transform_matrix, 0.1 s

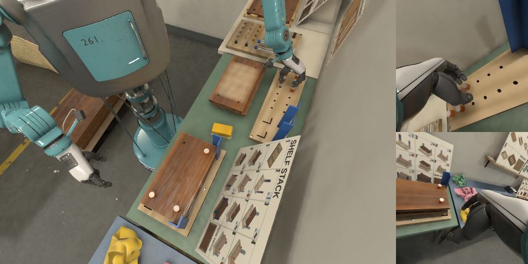R 433 -163 221, -1 25 -97, 100 -1 -1, 47, tips 16 4 125, 16 89 125, 6 44 74. L 325 621 98, 0 0 -100, -67 -74 0, 36, tips 15 -22 124, 24 -72 125, 6 -72 125. Base. Camera 719 62 808, -43 13 -89, 41 91 -6
right matrix: 0.014 1.000 -0.010 0.433 0.968 -0.011 0.250 -0.163 0.249 -0.013 -0.968 0.221; gripper: 0.047; thumb: 0.016 0.004 0.125; index: 0.016 0.089 0.125; middle: 0.006 0.044 0.074
left matrix: 0.744 -0.668 -0.003 0.325 -0.668 -0.744 0.000 0.621 -0.002 0.002 -1.000 0.098; gripper: 0.036; thumb: 0.015 -0.022 0.124; index: 0.024 -0.072 0.125; middle: 0.006 -0.072 0.125
base: 0.000 0.000 0.000

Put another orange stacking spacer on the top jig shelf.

right matrix: 0.014 1.000 -0.010 0.433 0.968 -0.011 0.249 -0.163 0.249 -0.013 -0.968 0.221; index: 0.016 0.089 0.126
left matrix: 0.767 -0.641 0.002 0.332 -0.641 -0.767 0.002 0.651 0.000 -0.003 -1.000 0.083; thumb: 0.015 -0.021 0.124
